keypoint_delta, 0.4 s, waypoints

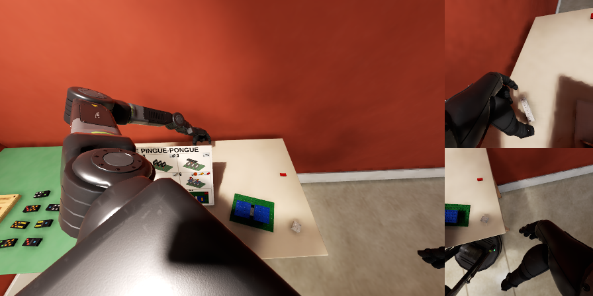R 472 412 -24, -59 77 -25, 47 57 67, 96, tips 15 -12 123, 21 106 124, 4 106 125, -13 107 122, -28 104 102. L -109 649 521, 11 96 -25, -74 -9 -67, 57, tips 15 3 124, 15 -96 125, 6 -44 74, -10 -40 66, -22 -39 59. Base. Head 40 52. Camera 721, 0 79 61, 100 0 0

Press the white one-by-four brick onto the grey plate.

R500500500500500500500500500 L500523499497500498503501504t500501500i500500500m500500500r500500500l500500500 B500500500
